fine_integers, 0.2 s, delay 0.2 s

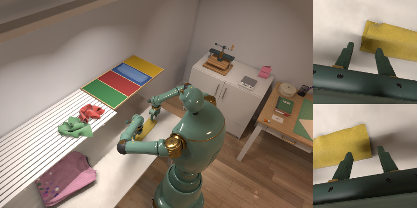R 469 -151 839, 3 3 -100, 2 -100 -3, 53. L 455 110 851, 7 -3 -100, 2 -100 3, 47. Base. Camera -220 960 2302, 37 -61 -70, -81 -58 8
46949,-15105,83928,-31112,-256,-410,5263,45523,10968,85136,31125,339,1124,4656,0,0,0

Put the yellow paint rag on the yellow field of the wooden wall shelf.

47526,-15174,79486,-30789,-466,37,4663,46457,10157,79645,30700,550,1131,4660,17,0,0
